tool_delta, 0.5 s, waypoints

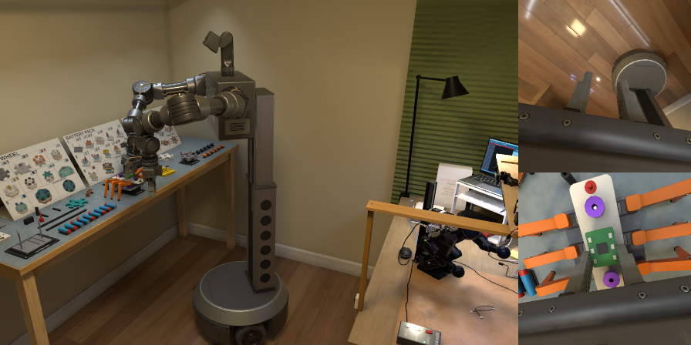R -669 801 2031, -27 96 13, 43 0 90, 35. L -434 701 1577, 0 100 0, -9 0 100, 34. Base. Camera 900, 0 36 93, 100 0 0

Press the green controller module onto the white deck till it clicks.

R498501508500500500465 L500501500 B500500500
